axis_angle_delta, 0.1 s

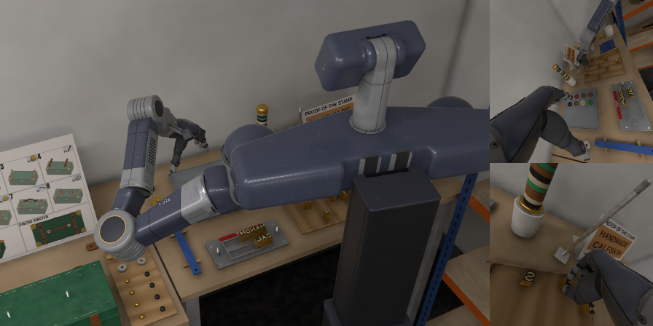R 586 -106 837, 0 0 -100, 98 -21 0, 3, tips 15 33 125, 16 59 126, 6 44 72, -10 40 64, -21 39 58. L 404 301 1106, -1 0 -100, -63 78 0, 96, tips 15 12 123, 21 -106 124, 4 -106 125, -13 -107 122, -28 -104 102. Base. Camera -804 438 2147, 73 -17 -66, -23 -97 0

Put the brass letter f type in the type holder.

right position: 0.0 0.0 0.0; gripper: 0.0; thumb: 0.1 1.6 -0.5; index: 0.2 -1.4 -0.5; middle: 0.0 0.0 -0.3; ring: 0.0 0.0 -0.3; little: 0.1 0.0 -0.1
base: 0.0 0.0 0.0
